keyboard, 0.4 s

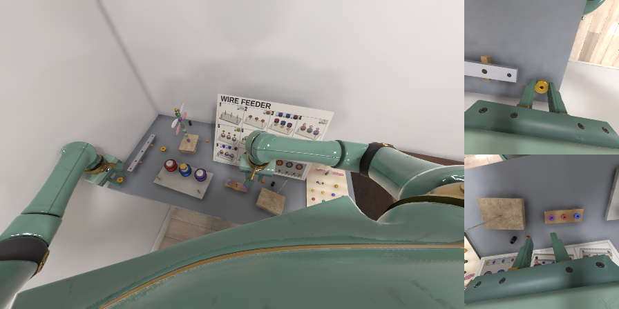R 82 549 240, 0 100 0, -98 0 18, 36. L -482 621 260, 0 100 0, -30 0 -95, 24. Base. Head -15 58. Camera 640, 0 85 53, 100 0 0

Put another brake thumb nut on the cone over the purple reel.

R> x1 L> d50 r40 s1 e5 x24
